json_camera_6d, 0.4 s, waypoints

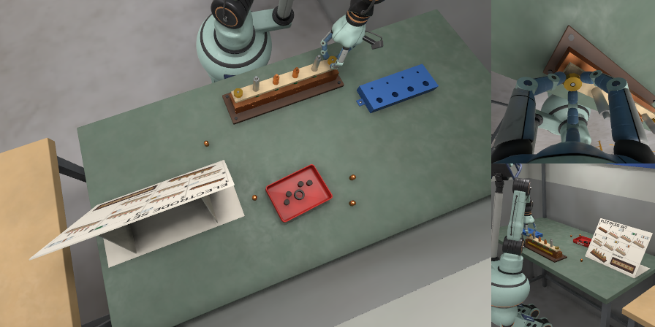R 287 -343 802, -7 33 94, -90 38 -20, 28, tips 0 -22 146, 19 11 146, -20 11 146. Base. Camera 760, -2 -30 -95
{"arm": {"position": [0.287, -0.343, 0.802], "rotation": [0.429, 0.862, -0.271, -0.901, 0.383, -0.205], "gripper": 0.028, "thumb": [0.000, -0.022, 0.146], "index": [0.019, 0.011, 0.146], "middle": [-0.020, 0.011, 0.146]}, "base": [0.000, 0.000, 0.000]}

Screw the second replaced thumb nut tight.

{"arm": {"position": [0.287, -0.346, 0.791], "rotation": [0.977, 0.215, 0.004, -0.201, 0.920, -0.337], "gripper": 0.032, "thumb": [0.000, -0.024, 0.146], "index": [0.019, 0.012, 0.146], "middle": [-0.021, 0.012, 0.146]}, "base": [0.000, 0.000, 0.000]}
